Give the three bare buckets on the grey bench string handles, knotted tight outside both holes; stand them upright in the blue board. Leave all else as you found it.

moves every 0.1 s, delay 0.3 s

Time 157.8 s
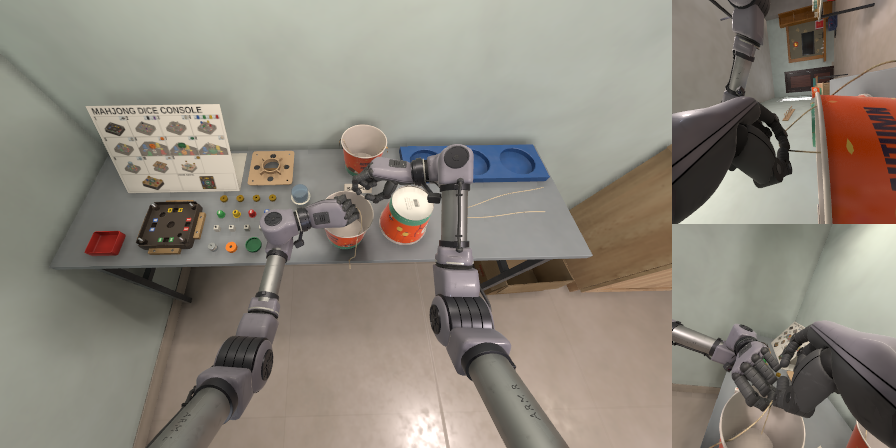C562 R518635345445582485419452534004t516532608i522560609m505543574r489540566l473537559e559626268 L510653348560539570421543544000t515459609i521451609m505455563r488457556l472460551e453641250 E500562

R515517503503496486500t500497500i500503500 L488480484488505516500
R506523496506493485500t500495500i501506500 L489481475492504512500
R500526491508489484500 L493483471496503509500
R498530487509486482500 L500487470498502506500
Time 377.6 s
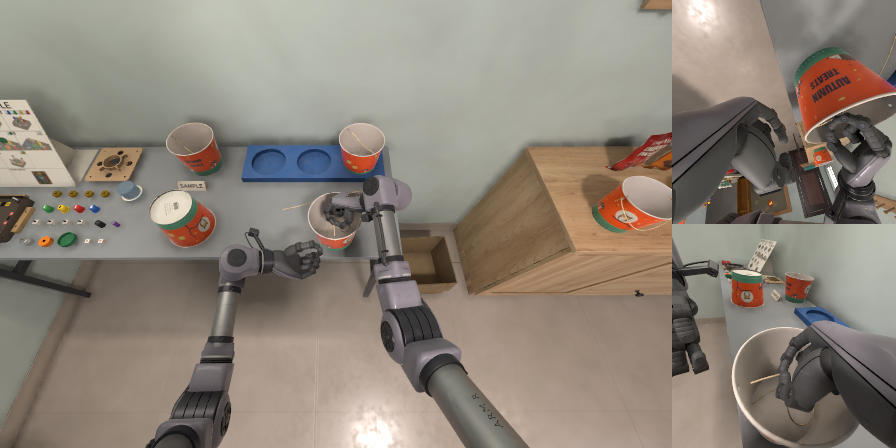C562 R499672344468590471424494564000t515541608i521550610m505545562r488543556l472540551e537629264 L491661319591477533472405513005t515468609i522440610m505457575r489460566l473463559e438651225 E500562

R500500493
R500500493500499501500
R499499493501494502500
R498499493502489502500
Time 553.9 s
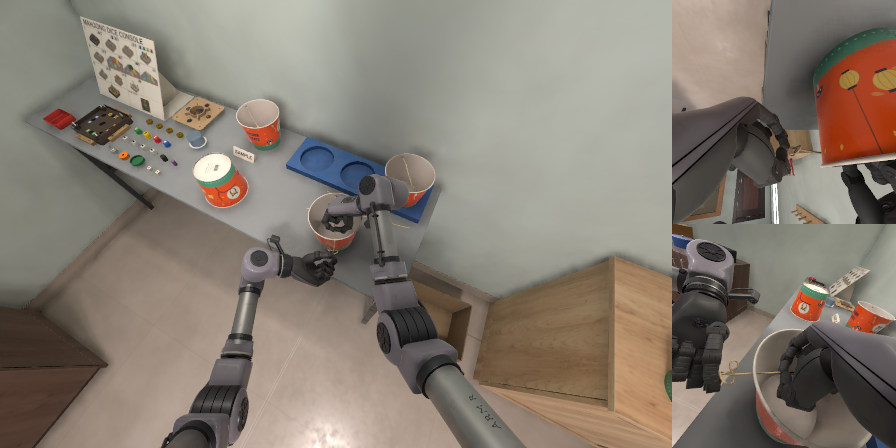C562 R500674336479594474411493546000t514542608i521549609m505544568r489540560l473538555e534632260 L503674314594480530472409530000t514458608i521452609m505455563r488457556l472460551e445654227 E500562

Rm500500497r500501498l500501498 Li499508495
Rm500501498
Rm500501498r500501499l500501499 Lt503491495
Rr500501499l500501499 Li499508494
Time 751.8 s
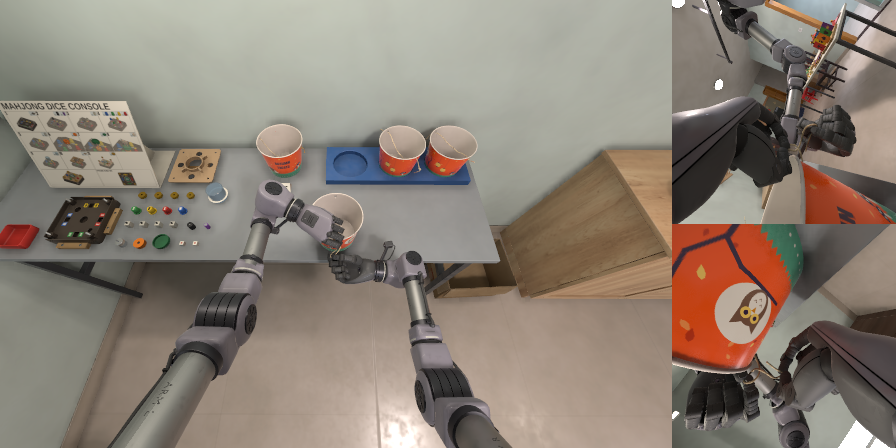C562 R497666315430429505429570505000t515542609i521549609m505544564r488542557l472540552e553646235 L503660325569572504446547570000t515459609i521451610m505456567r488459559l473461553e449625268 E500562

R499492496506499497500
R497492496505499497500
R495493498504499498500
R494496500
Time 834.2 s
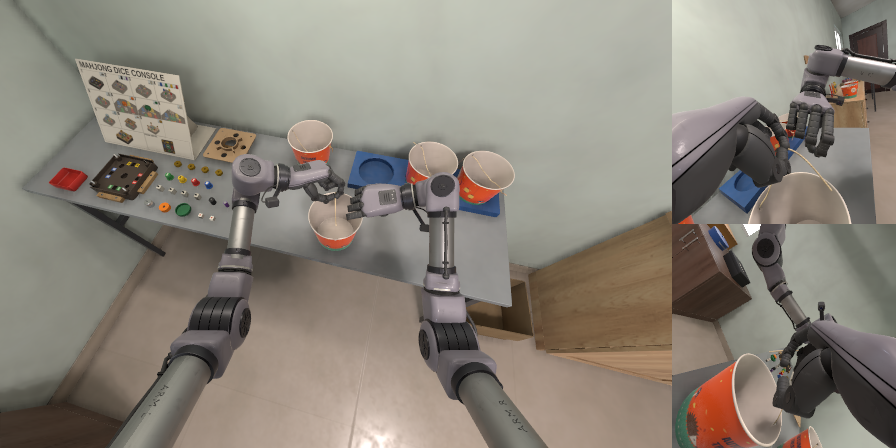C563 R509647331447580529416456469005t516532608i522561610m505544574r489540566l473538559e550635250 L497635337559579485425548455000t514458609i521451610m505455562r488457556l472460551e441628260 E500562

R478489492509509516500
R477490493509509516500
R479493495508507514500
R484497500506505509500
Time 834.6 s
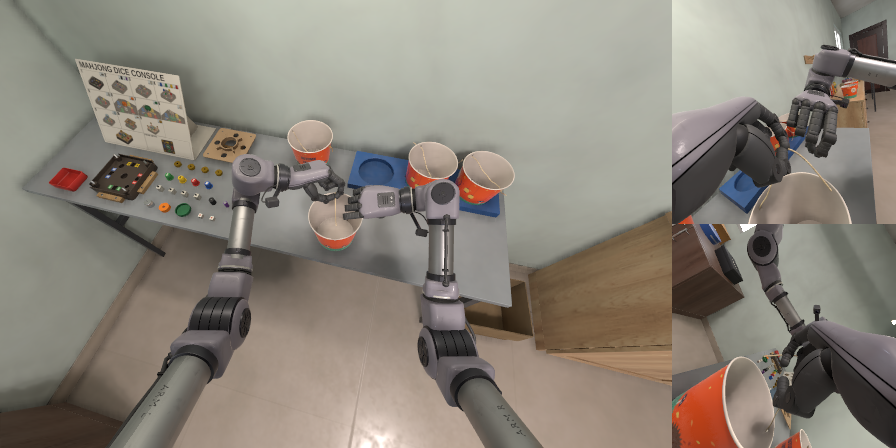C563 R505644330442573536419450470005t516532608i522561610m505544574r489540566l473538559e550639246 L497635337560579485425548455000t514458609i521451610m505455562r488457556l472460551e441628260 E500562

R488503504503502505500
R492504505
R496503504
R498502501
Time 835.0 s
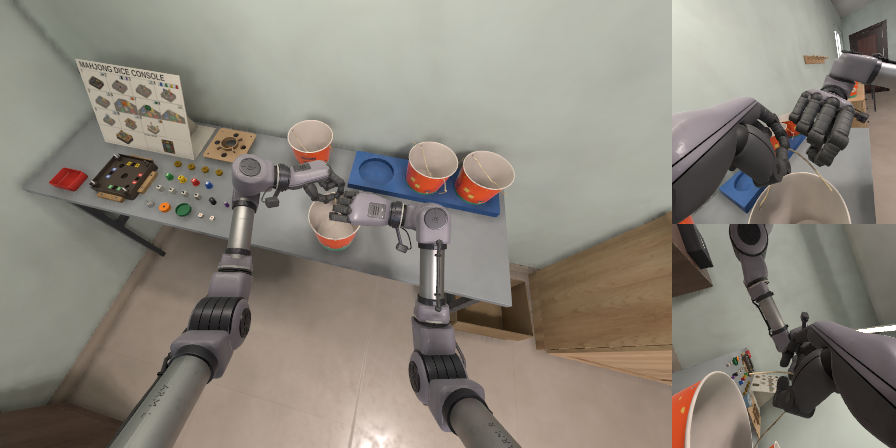C562 R498644336433556549427438471005t516532608i522561610m505544574r489540566l473538559e547647244 L499638343560579486426548454000t514458609i521451610m505455562r488457556l472460551e444631266 E500562

hold
hold
hold
hold
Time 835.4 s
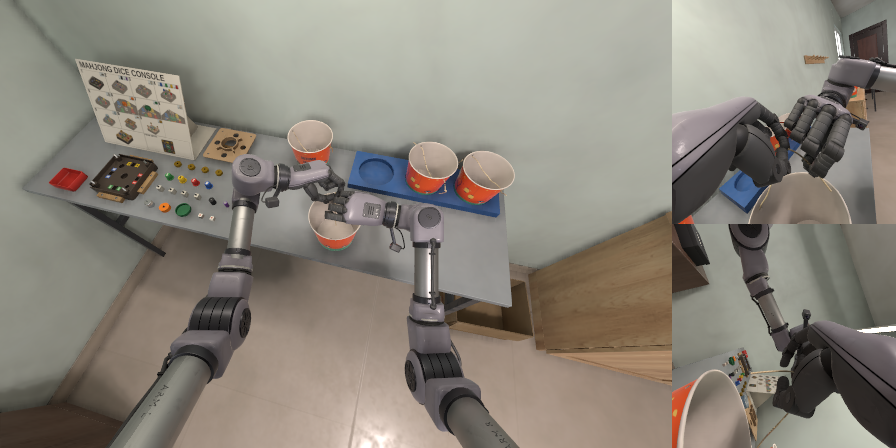C563 R494642330433555550427437471005t516532608i522561610m505544574r489540566l473538559e544643237 L497635337559579485425548455000t514458609i521451610m505455562r488457556l472460551e441628260 E500562

Rt500501501i500498500
Rt500504501i500495500
Rt500505500
Ri500495500
Rt500504500i500495500
Ri500495500
Rt500503500i500495499
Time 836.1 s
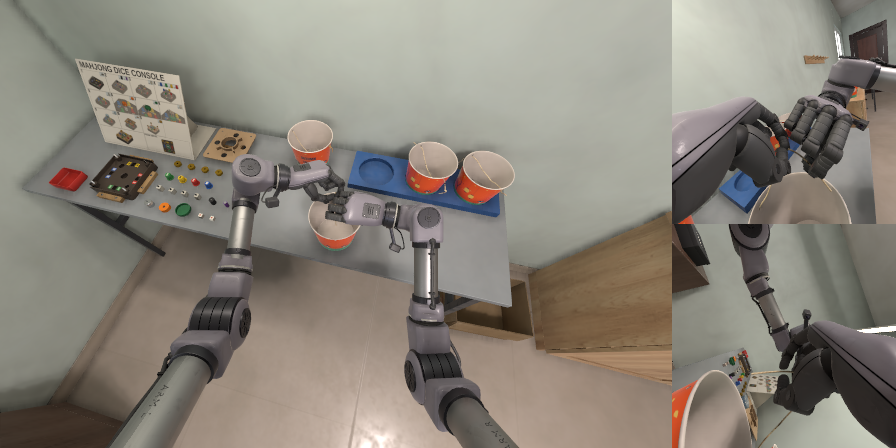C563 R494642330433555550427437471000t516536608i522556610m505544574r489540566l473538559e543643237 L497635337559579485425548455000t514458609i521451610m505455562r488457556l472460551e441628260 E500562

Rt500504500i500495499
Rt500505499i500495498
hold
Rt500505499i500496498
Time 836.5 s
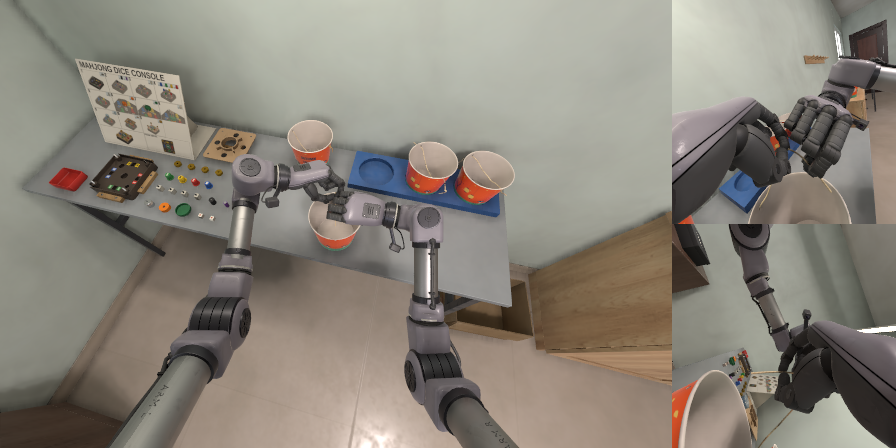C563 R494642330433555550427437471000t515540609i521550610m505544574r489540566l473538559e543643237 L497635337559579485425548455000t514458609i521451610m505455562r488457556l472460551e441628260 E500562

Rt500500499i500499499
Rt501503498i500497498r500500499
Rt501506497i500494496m500500497r500500497l500500497
Rt501507497i499493496
Rt501507497m500500497r500500497
Rm500500497r500500497l500500498
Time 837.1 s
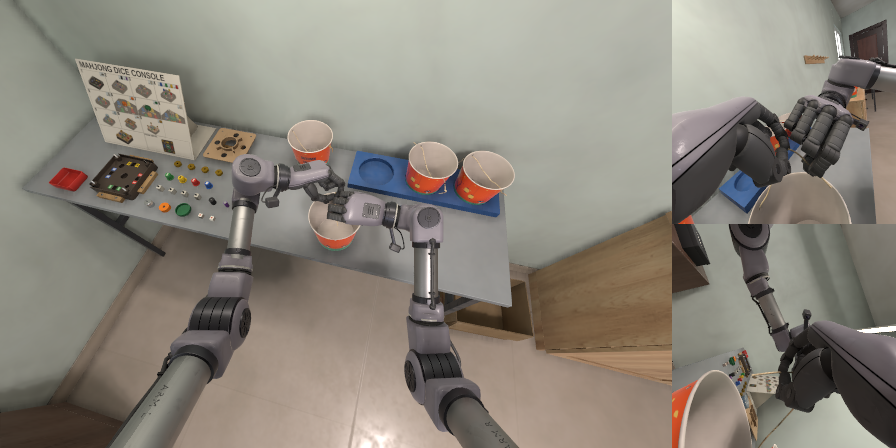C563 R494642330433555550427437471000t515541609i521549609m505544573r489540565l473538559e543643237 L497635337559579485425548455000t514458609i521451610m505455562r488457556l472460551e441628260 E500562

Rm500500497l500500498
Rm500500497r500500497l500500498
Rm500500497r500501497l500500498
Rm500500497l500501498
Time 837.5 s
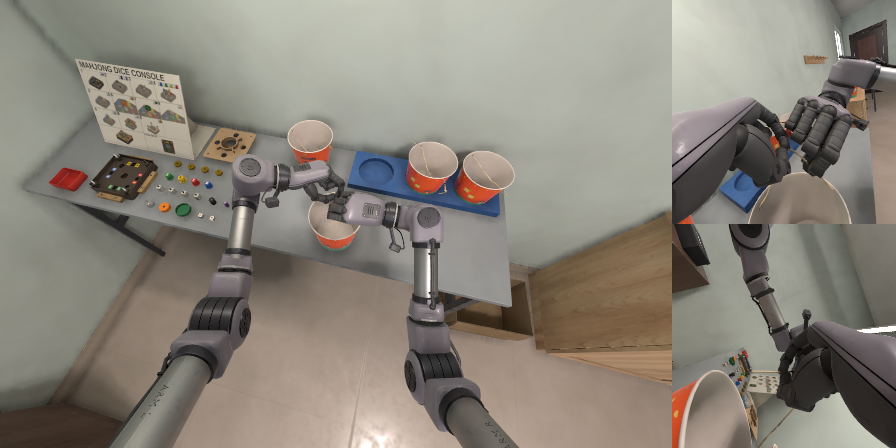C563 R494642330433555550427437471000t514541608i521549610m505544569r489540561l473538555e543643237 L497635337559579485425548455000t514458609i521451610m505455562r488457556l472460551e441628260 E500562

Rm500500497r500501498l500501498
Rm500500497r500501498l500501498
hold
R500499500m500501498r500501499l500501499
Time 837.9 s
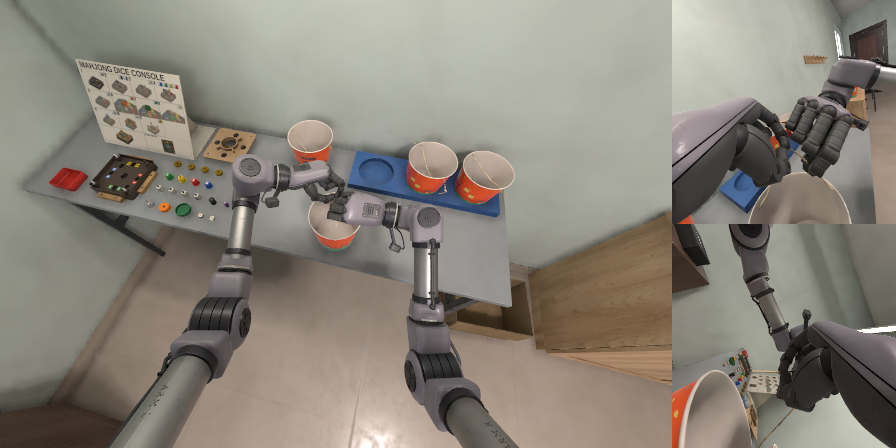C563 R494642330433555550427437471000t514541608i521549609m505544566r488541558l473538553e543643237 L497635337559579485425548455000t514458609i521451610m505455562r488457556l472460551e441628260 E500562

Rr500501499l500501499
Rr500501499
hold
hold
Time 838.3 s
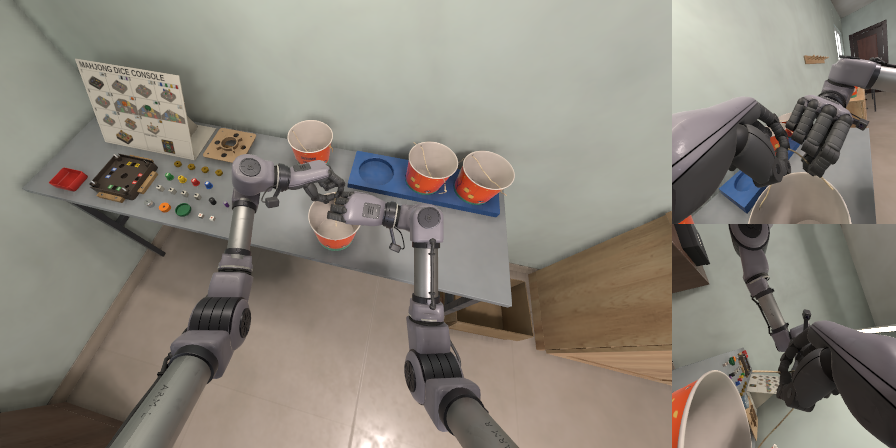C563 R494642330433555550427437471000t514541608i521549610m505544563r488542557l472539552e543643237 L497635337559579485425548455000t514458609i521451610m505455562r488457556l472460551e441628260 E500562

Lt502495497i500505496m500500501
Lt502500498i500499498m500501505r500501504l500501503
Lt501507500i501492500m500502508r500501505l501502506
Lt501509501i501489501m500503509r500503508l500501506
Lt501509501i501489501m500500507r500502507l500501505
Li501494500l500501503
Lt500502500i500499500m500499502
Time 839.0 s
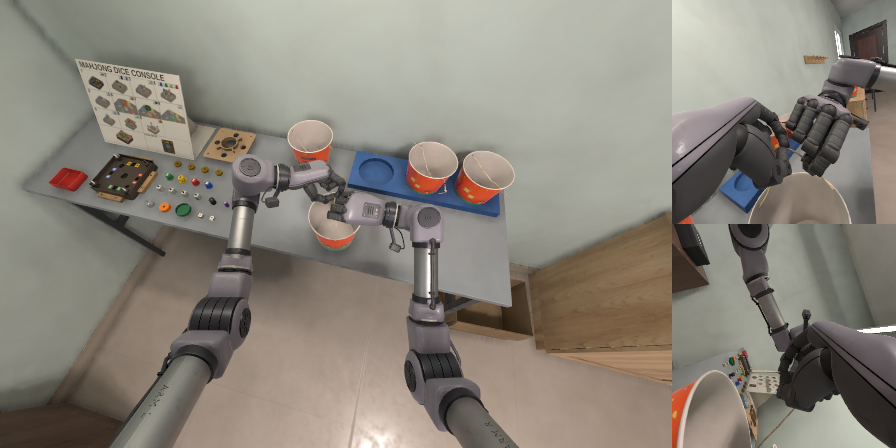C563 R494642330433555550427437471000t514541608i521549610m505545563r488543556l472540551e543643237 L497635337559579485425548455000t515461608i521447609m505457569r488458560l473462555e441628260 E500562

hold
Lt500499500
hold
hold
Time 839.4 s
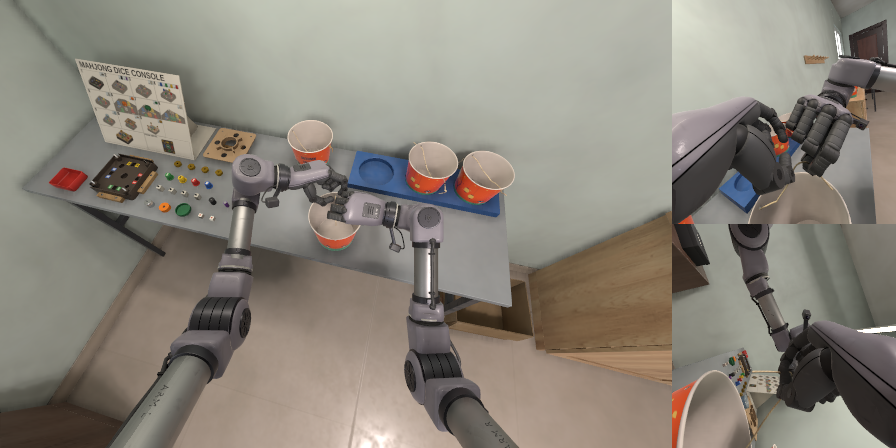C563 R494642330433555550427437471000t514541608i521549609m505545563r488543556l472540551e543643237 L497635337559579485425548455005t515468609i522439610m505457574r489460566l473463559e441628260 E500562

hold
L499499500
R502501501 L497496501
R504503502499500499500 L494493500502501500500
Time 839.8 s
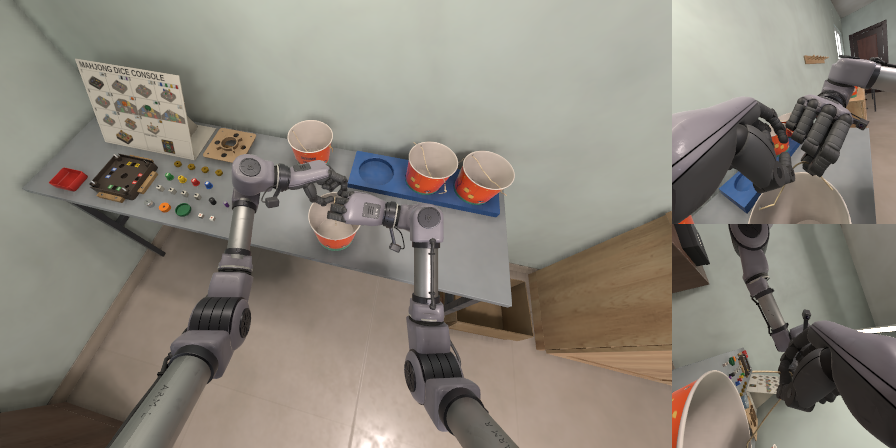C563 R494642330433555550427437471000t514541608i521549610m505545563r488543556l472540551e543643237 L497635337559579485425548455004t516467609i522440610m505457574r489460566l473463559e441628260 E500562

R506503503498500497500 L490491499507502501500
R505503504495499495500 L487493495515505503500
R503502504491498492500 L485499490525510506500
R501500504488497489500 L483504486533513507500
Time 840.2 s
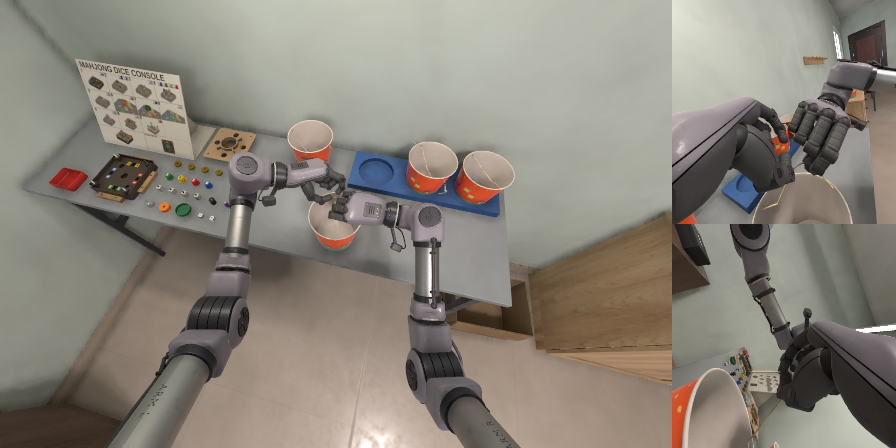C563 R495643331434556550427438472000t514541608i521549610m505545563r488543556l472540551e544643237 L495633337559579486424549457004t516467609i522440610m505457574r489460566l473463559e440627260 E500562

R500500503487496488500 L482506483538514508500
R499500503486496488500 L482508482539515508500
R499501504486497487500 L483509483539515508500
R499502505486498488500 L485510483539516508500
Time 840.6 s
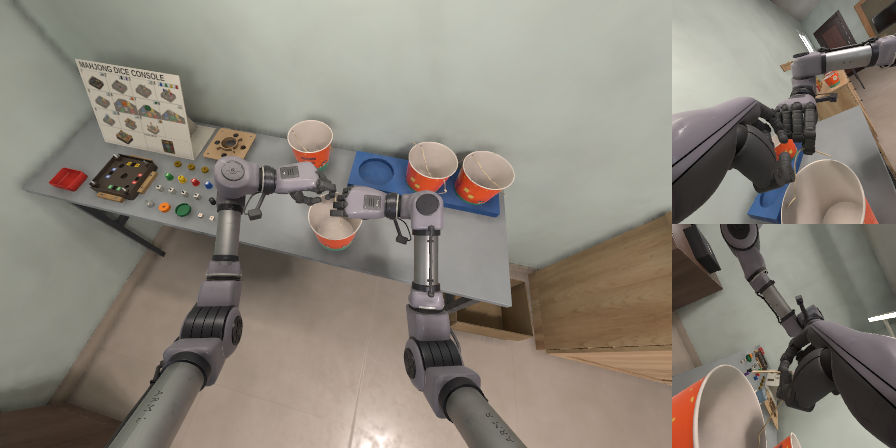C563 R497644332441572536419445478000t514541608i521549609m505545563r488543556l472540551e542639245 L487634332551584517415552495004t516467609i522440610m505457574r489460566l473463559e435633254 E500562

R498504505486500490500 L488512483539516508500
R498508505486502491500 L493515482540516508500
R498512506486504493500 L497516483538516508500
R498514507486506494500 L499517484538517508500
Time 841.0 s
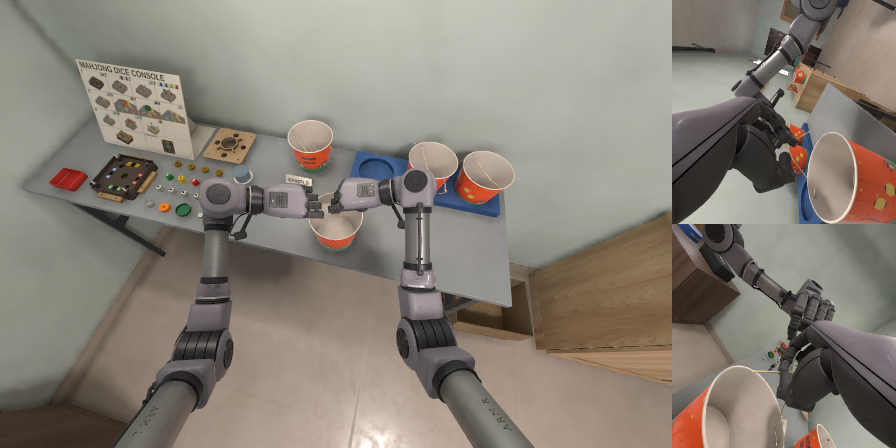C563 R497645333452585520412454485000t514541608i521549609m505545563r488543556l472540551e539633251 L481637327549573548413535536004t516467609i522440610m505457574r489460566l473463559e431638246 E500562

R498514507487507494500 L499518485539517508500
R498514507487508494500 L500519485540517508500
R497514507486508495500 L500518485539517508500
R498514507487507495500 L502518488539516508500
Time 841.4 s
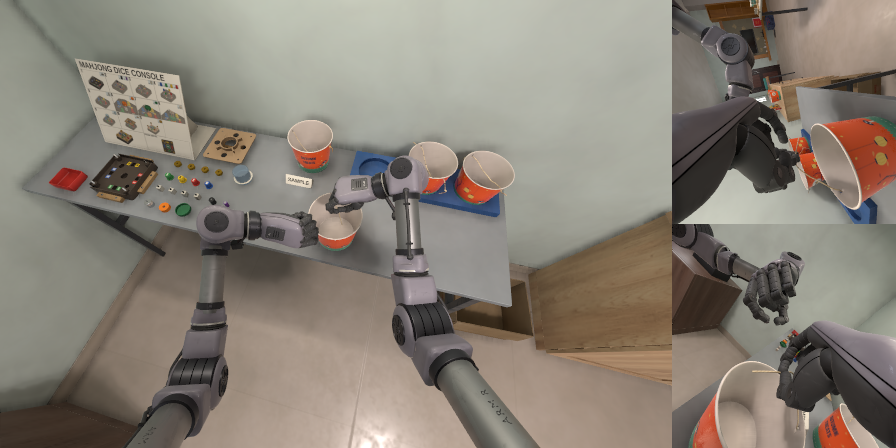C562 R498654342463593502407463500000t514541608i521549609m505545563r488543556l472540551e539630265 L482647327557540572425489566004t516467609i522440610m505457574r489460566l473463559e431649237 E500562

R498514505488508495500 L504518492539516508500
R499514504489509496500 L506519494539517508500
R499514503489508496500 L507519496539517508500
R500513504489508496500 L508518497539517507500
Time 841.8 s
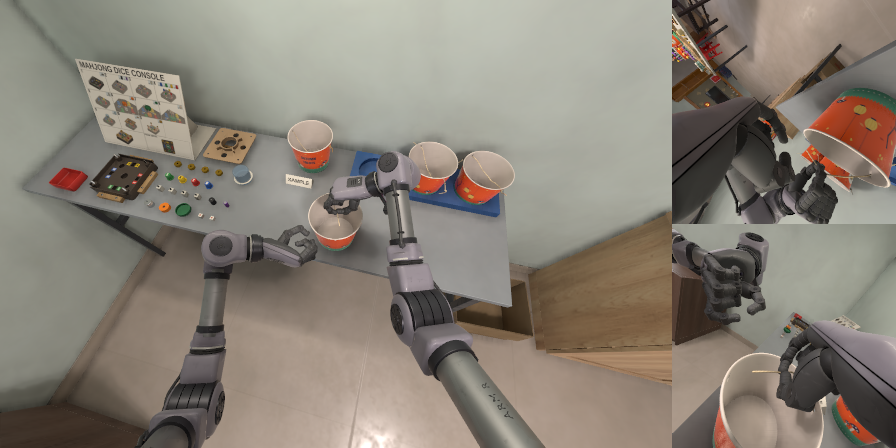C563 R495658337469594487406472519000t514541608i521549609m505545563r488543556l472540551e535622262 L482650315573506568446443562004t516467609i522440610m505457574r489460566l473463559e428649221 E500562

R499512503490508497500 L508517498537516507500
R499511502492507497500 L507514498532513506500
R500508501494505498500 L505509499522509505500
R500504501497503499500 L503505499512505503500
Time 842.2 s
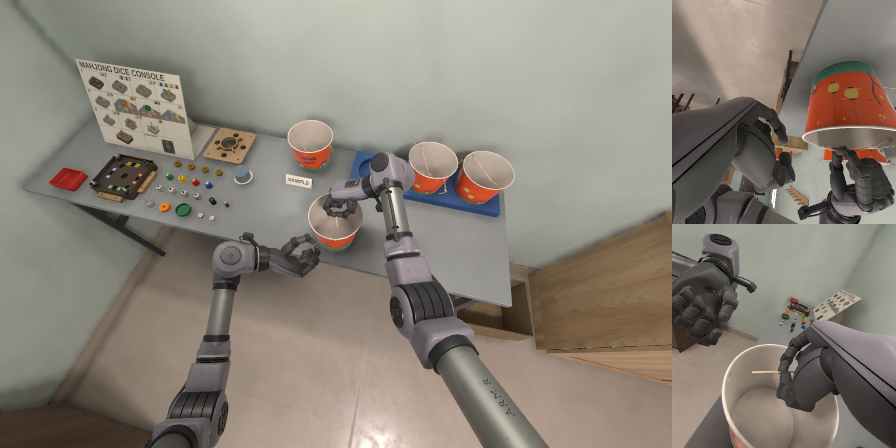C563 R495663338472593476408480532000t514541608i521549609m505545563r488543556l472540551e535619264 L485656312586484547464414536004t516467609i522440610m505457574r489460566l473463559e429650219 E500562

L501502500506502502500
hold
R500500500500500500500 L500500500500500500500
L500500500
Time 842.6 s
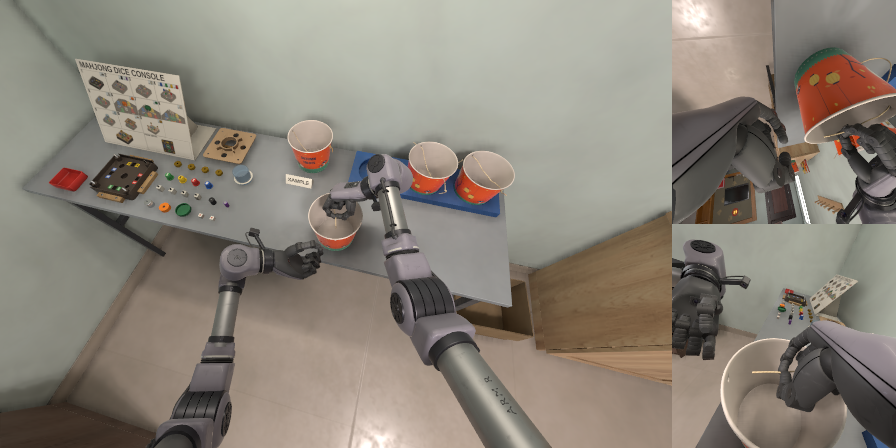C563 R495665338472592471410485540000t514541608i521549609m505545563r488543556l472540551e534617266 L487660311592477531472405513004t516467609i522440610m505457574r489460566l473463559e431650219 E500562

hold
R500502499500502499500
R501507497499505497500
R501511495499508496500
R502512494499510495500
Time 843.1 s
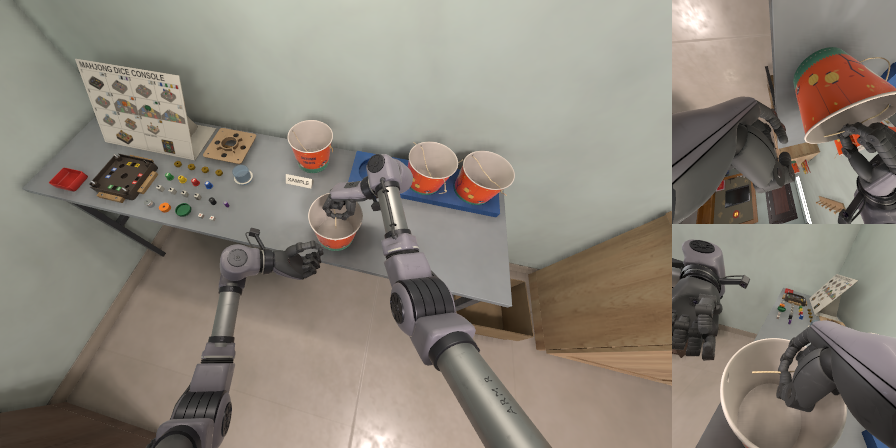C563 R495665338472592471410485540000t514541608i521549609m505545563r488543556l472540551e534617266 L487660311592477531472405513004t516467609i522440610m505457574r489460566l473463559e431650219 E500562

R502509495500508496500
R501505498
hold
hold
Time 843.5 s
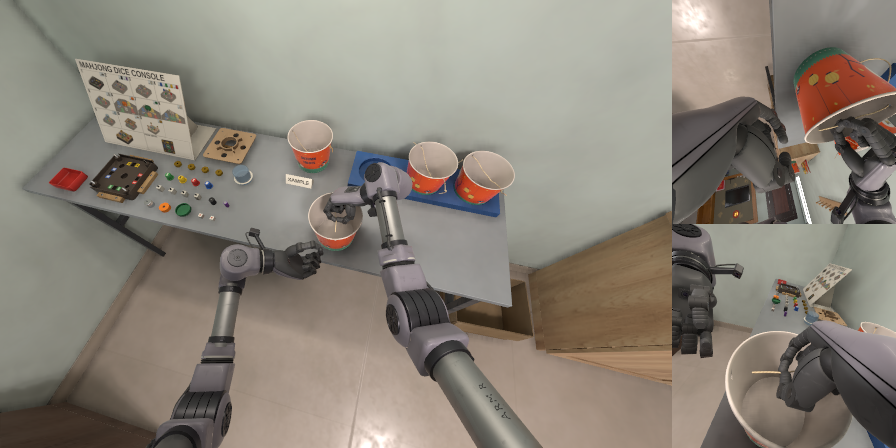C563 R496669337474593473414490549000t514541608i521549609m505545563r488543556l472540551e532623260 L487660311592477531472405513004t516467609i522440610m505457574r489460566l473463559e431650219 E500562

hold
hold
hold
hold
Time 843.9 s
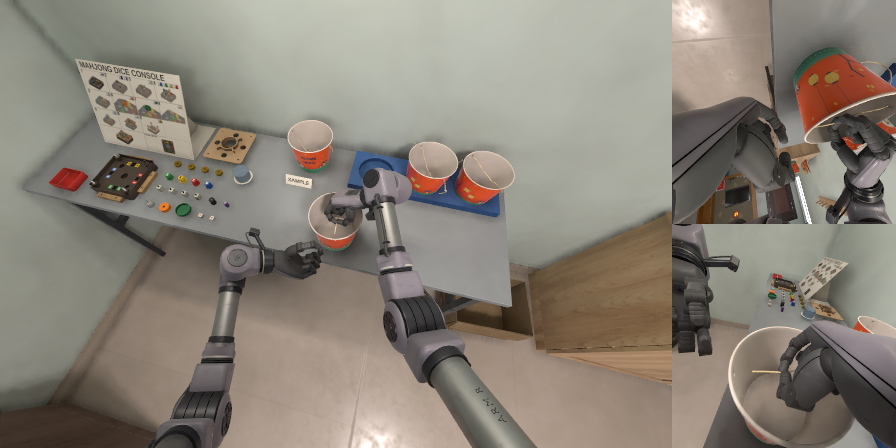C563 R496670337475593474415491552000t514541608i521549609m505545563r488543556l472540551e532625259 L487660311592477531472405513004t516467609i522440610m505457574r489460566l473463559e431650219 E500562

hold
hold
hold
hold
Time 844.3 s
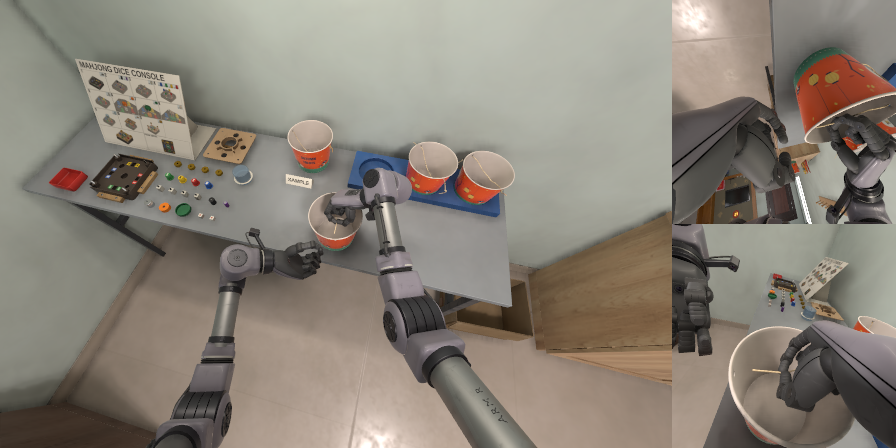C563 R496670336475593474415491552000t514541608i521549609m505545563r488543556l472540551e532625259 L487660311592477531472405513004t516467609i522440610m505457574r489460566l473463559e431650219 E500562

R499499498501498502500
R499499496503495503500
R499499494505492504500
R498499492505492504500
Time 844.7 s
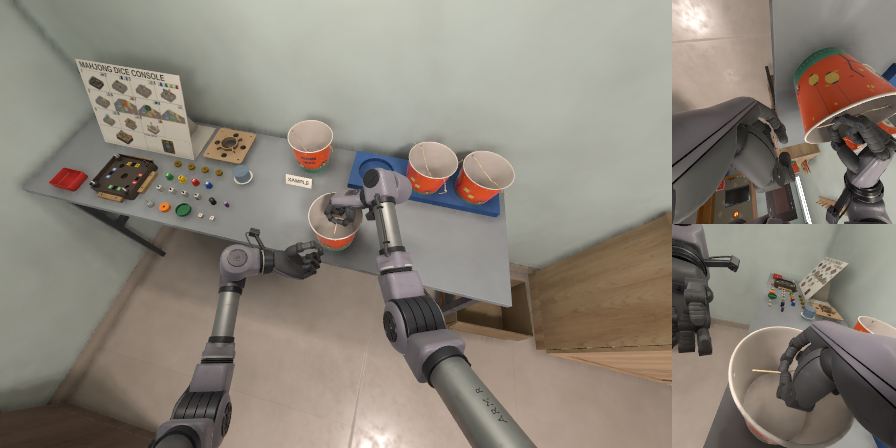C563 R496670336474593474415490551000t514541608i521549609m505545563r488543556l472540551e532625259 L487660311592477531472405513004t516467609i522440610m505457574r489460566l473463559e431650219 E500562

R499499491503495502500
R499500491501498501500
R500500492
R500500492
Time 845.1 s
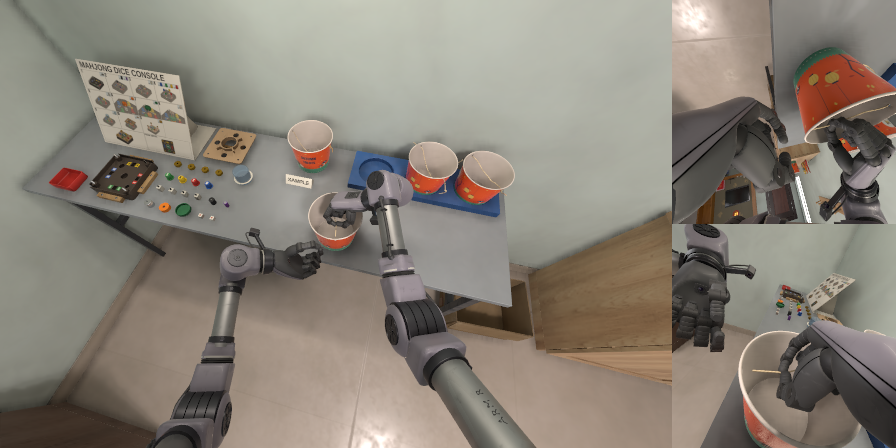C563 R495670333472593478411483542000t514541608i521549609m505545563r488543556l472540551e533627257 L487660311592477531472405513004t516467609i522440610m505457574r489460566l473463559e431650219 E500562

R499501492499496501500
R498501492497492502500
R497501492496488502500
R497500492496486503500
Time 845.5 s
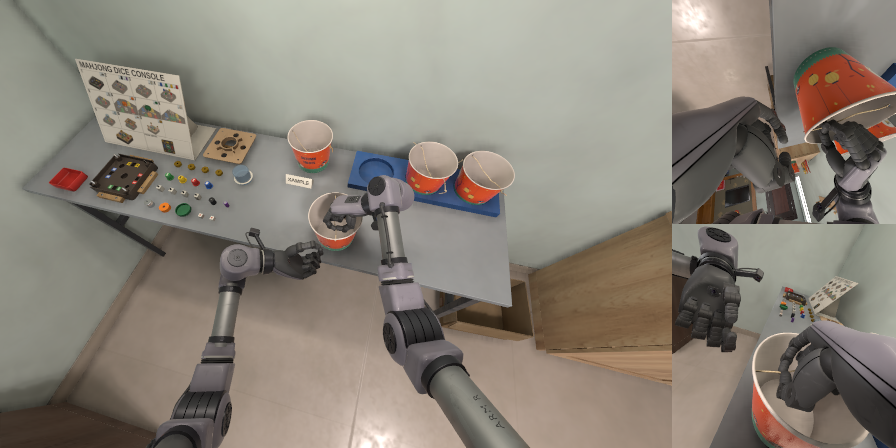C563 R495670330472593477410482539000t514541608i521549609m505545563r488543556l472540551e532629254 L487660311592477531472405513004t516467609i522440610m505457574r489460566l473463559e431650219 E500562

R497501493497488503500
R499500496498492502500
R500500498498495501500
hold
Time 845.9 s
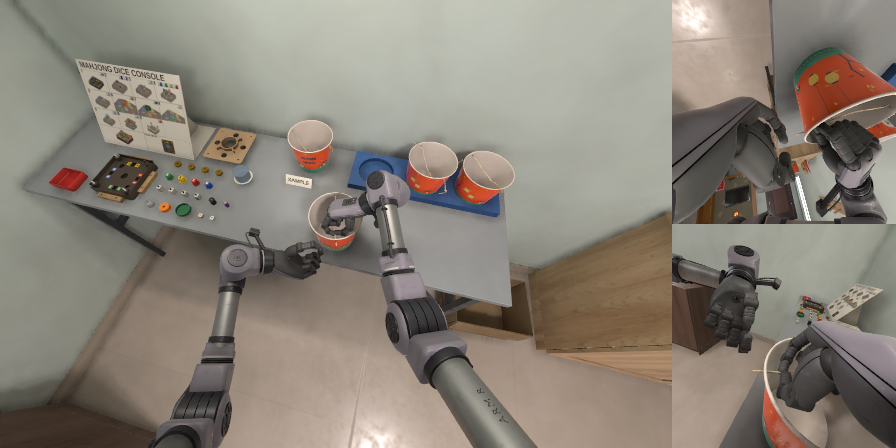C563 R494670326473591467405480524000t514541608i521549609m505545563r488543556l472540551e533624259 L487660311592477531472405513004t516467609i522440610m505457574r489460566l473463559e431650219 E500562

R500500500
hold
hold
hold
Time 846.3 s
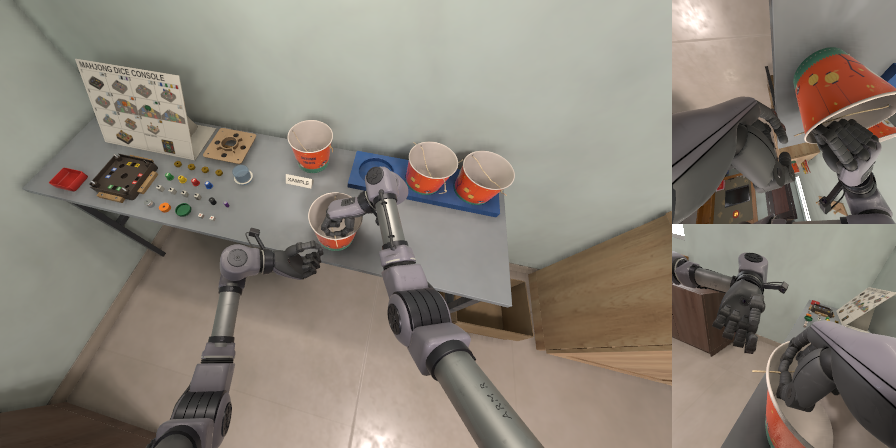C563 R494670325474590464404480520000t514541608i521549609m505545563r488543556l472540551e534622262 L487660311592477531472405513004t516467609i522440610m505457574r489460566l473463559e431650218 E500562

hold
L503503502501501500500t500501500
L506507504502502500500
L512513508505503500500
L517518511506504499500
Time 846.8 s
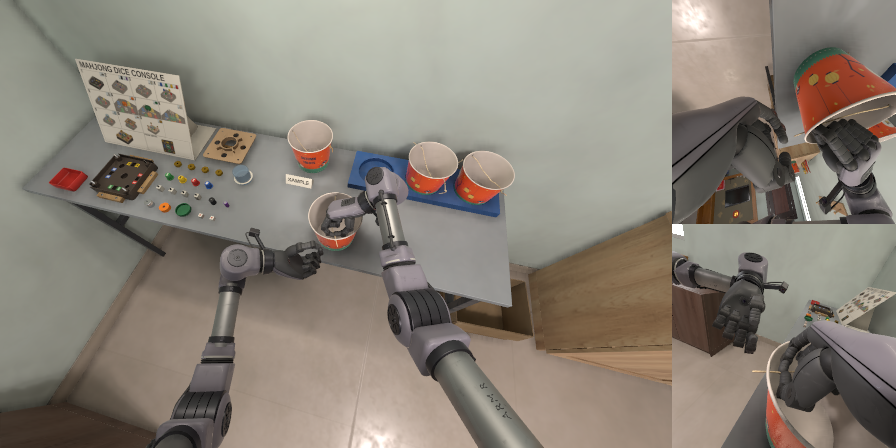C563 R494670325474590464404480520000t514541608i521549609m505545563r488543556l472540551e534622261 L487660311593477530472405513004t516467609i522440610m505457574r489460566l473463559e432650219 E500562

L519516511506504499500
L518510509504503500500
L514504506502502501500
L512500504
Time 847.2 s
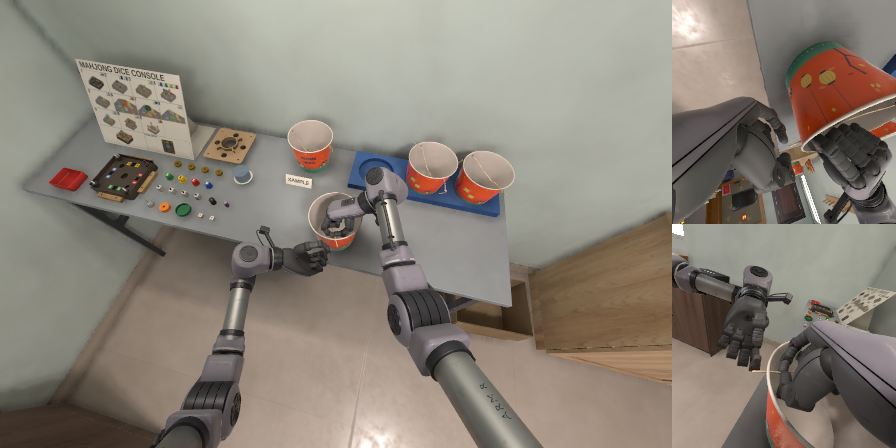C562 R496673332474590464404480519000t514541608i521549609m505545563r488543556l472540551e536625269 L496669322593474525471404506005t515468609i522440610m505457574r489460566l473463559e440652230 E500562

L509498502
L506498501
hold
hold
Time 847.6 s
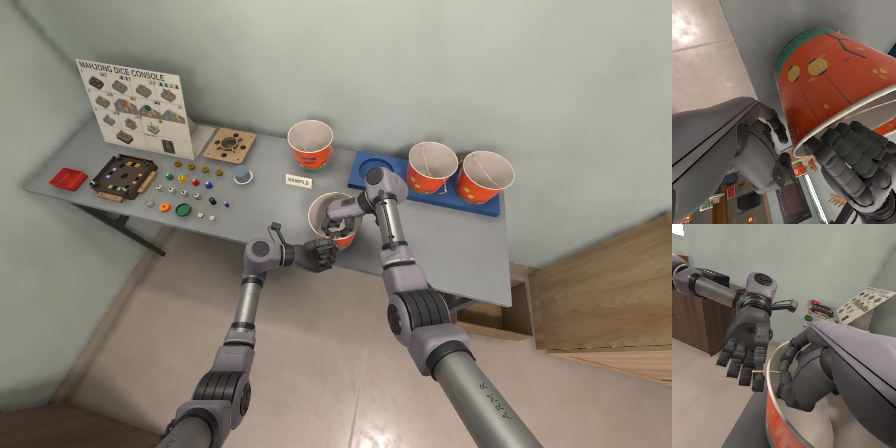C563 R494670325474590464404480520000t514541608i521549609m505545563r488543556l472540551e534622261 L499667317594474521472404505005t515468609i522440610m505457574r489460566l473463559e440648227 E500562

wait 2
Lt500498500i500502500
Lt500495500i500505500
Lt500495500
Lt500496500i500505500
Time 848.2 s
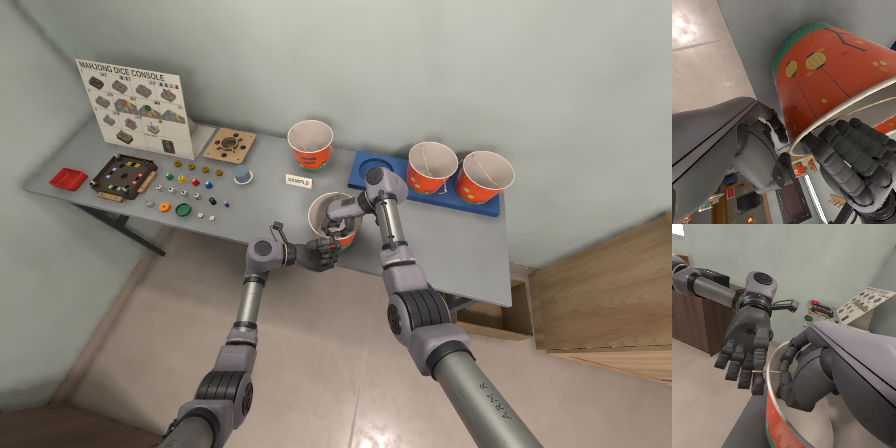C563 R494670325474590464404480520000t514541608i521549609m505545563r488543556l472540551e534622261 L500667317594474521472404505005t515468609i522440610m505457574r489460566l473463559e441648227 E500562

Lt500497500i500505500
Lt500497500i500505500
Lt500496500i500504500
Lt500496500i500505499
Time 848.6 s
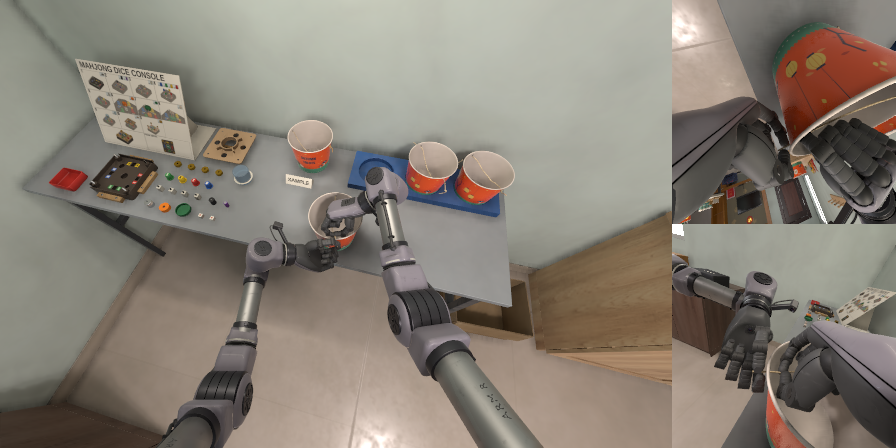C563 R494670325474590464404480520000t514541608i521549609m505545563r488543556l472540551e534622261 L500667317594474521472404506000t515462609i521446610m505457574r489460566l473463559e441648227 E500562

Lt500495499i500505498
Lt500494499
hold
Lt500498498
Lt501495496i500506496m500500498r500500498l500500499
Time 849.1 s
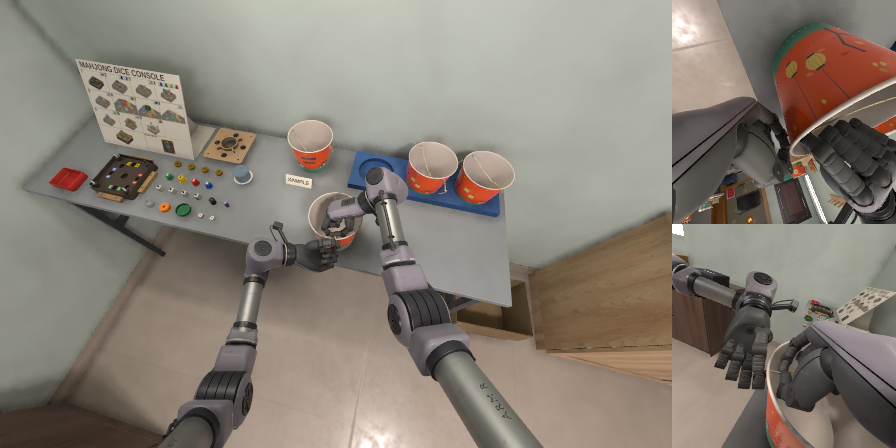C563 R494670325474590464404480520000t514541608i521549609m505545563r488543556l472540551e534622261 L500667317594474521472404506000t515459609i521450610m505457574r489460566l473463559e441648227 E500562

Rt502506497i500494496 Lt501492495i499508495m500500497r500500497l500500497
Rt502503498i500498497m500500502r500499502l500500502 Lm500500497
Rt501496499i500506499m500499506r500499505l500498505 Lm500500497r500500497
Rt501492501i501511500m500497509r500500507l501498506 Lm500500497r500500497l500500498
Rt501491501i501511501m500499508r500500507l500499505 Lm500500497l500500498
Ri501508501m500500506r500499505l500499504 Lm500500497r500500497l500500498
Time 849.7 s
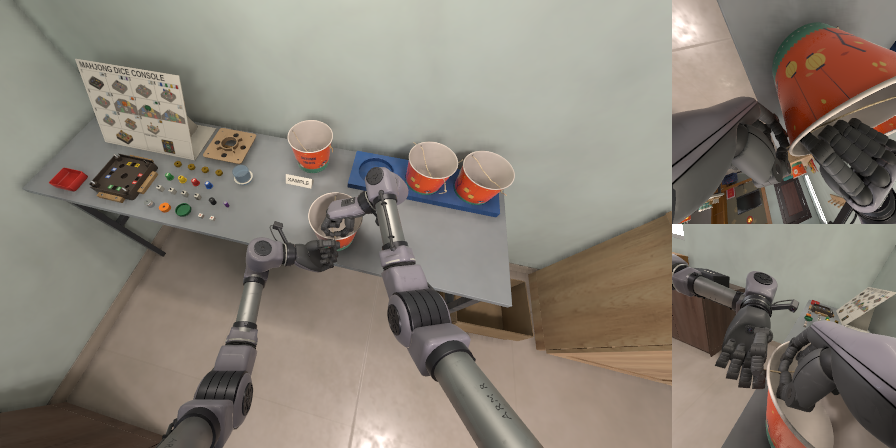C563 R494670325474590464404480520000t515541608i521550609m505544565r488542558l472539553e534622261 L500667317594474521472404506000t514458608i521451609m505457571r489460563l473463556e441648227 E500562

Ri500502501r500498504 Lm500500497l500499498
Lm500500497r500499497l500499498
Ri500499500 Lm500500497l500499498
R499500501 Lm500500497r500499498l500499498
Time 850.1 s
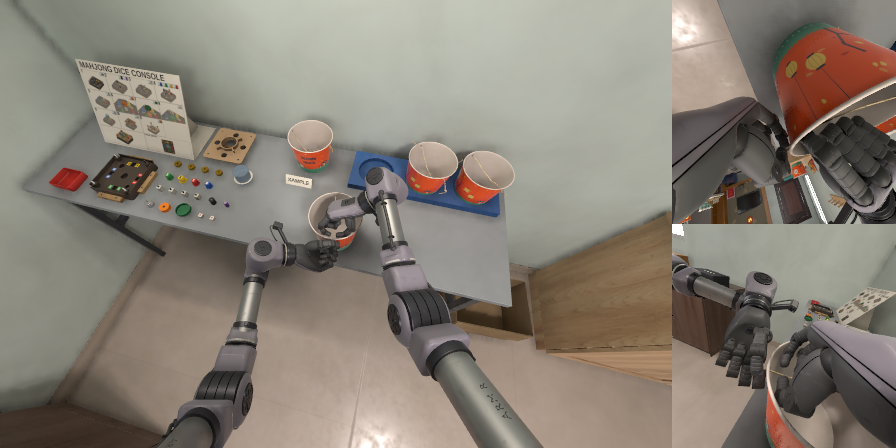C563 R494670325474590464404480520004t516533609i522561609m505543573r489541565l473538558e534622261 L500667317594474521473404506000t514458608i521451609m505456568r489460560l473463554e441648227 E500562

Rt500501500 Lm500499498r500499499
R499500502 Lr500499499l500499499
Lm500499499r500499499l500499499
R500500501 Lr500499499
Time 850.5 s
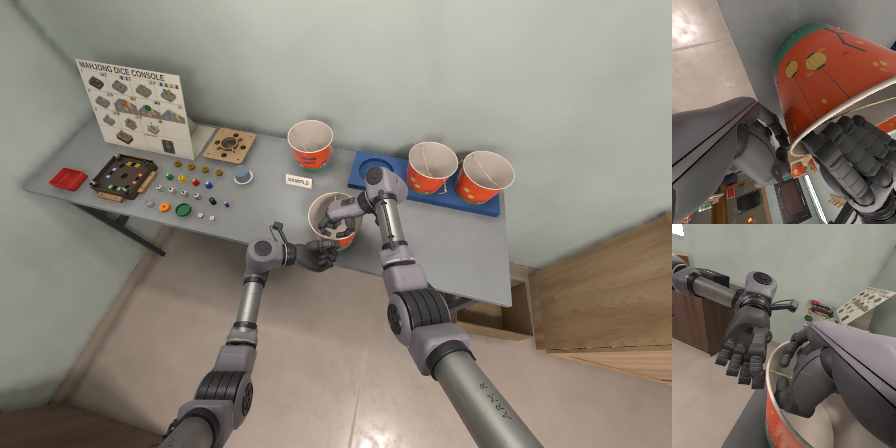C563 R494670326474590464404480520005t516532609i522560610m505543574r489540566l473537559e534622262 L500667317594474521472404506000t514458608i521451609m505456564r488459557l473461552e441648227 E500562

hold
R501497502 Lr500499500
R502493503 L500500500499499500500
R505487504500501500500 L500499497495498499500
R508483504499502500500 L500497493489496497500
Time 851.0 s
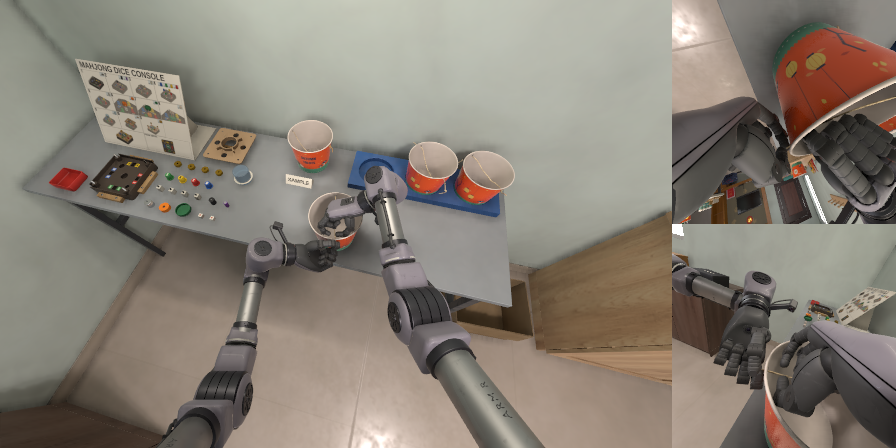C563 R494670326474590464404480520004t516533609i522560610m505543574r489540566l473537559e534621262 L500667317594474521472404506000t514458608i521451609m505455563r488458556l472460551e441648227 E500562

R511481502497503500500 L499495488480493496500
R513481499495505501500 L499493484473490494500
R515482495493508502500 L500489482470489494500
R517484491491511503500 L501487481470488493500
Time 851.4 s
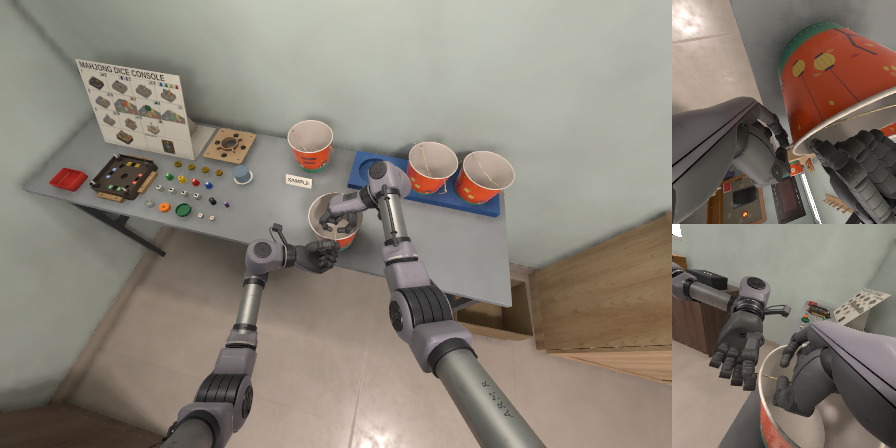C563 R495665327473590464404480521004t516533609i522560610m505543574r489540566l473537559e535621263 L500666316593474526470405512000t514458608i521451609m505455563r488457556l472460551e441649225 E500562

R519487486488515504500 L502483483474488494500
R520488481485518506500 L502480483476488495500
R518490476483520507500 L502479484478489496500
R515491473481522508500 L502477485480489496500
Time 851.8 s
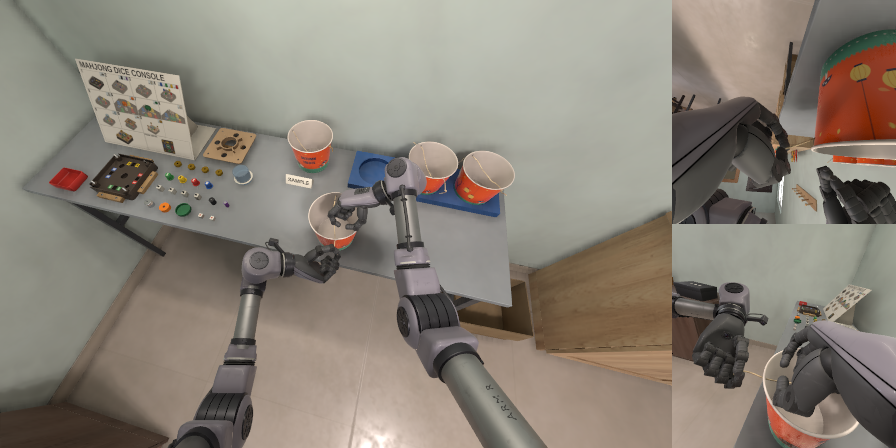C562 R504659332466584458409480536004t516533609i522560610m505543574r489540566l473537559e544632264 L501664316583485554456423546000t514458608i521451609m505455563r488457556l472460551e446655220 E500562

R507493472480522509500 L502477488482490496500
R500494470479523510500 L501477490483491496500
R495496472481521510500 L501479492485492496500
R494496477483518509500 L501482492488493496500
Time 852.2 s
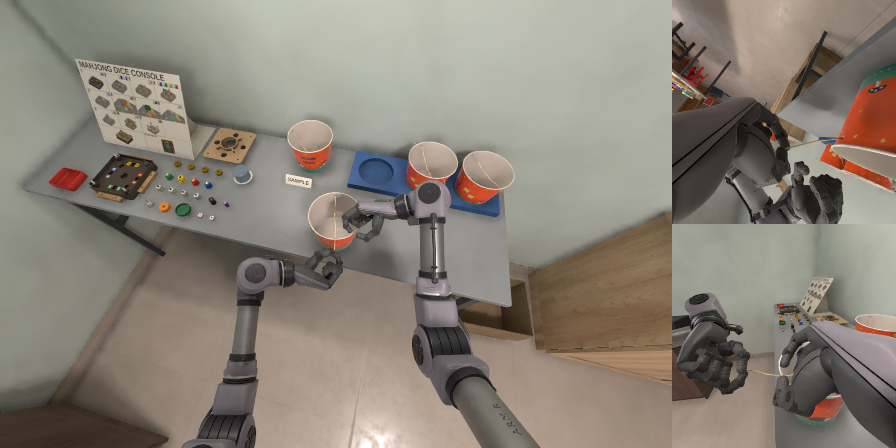C563 R508651315444569454427485567004t516533609i522560610m505543574r489540566l473537559e550641241 L499653303573500569444442559000t514458608i521451609m505455563r488457556l472460551e445652207 E500562

R494496484486514507500 L501486494491495497500
R495497489489511505500 L500488496493496498500
R496498494493507504500 L500492498496498499500
R498498497496504503500 L500495499498499499500
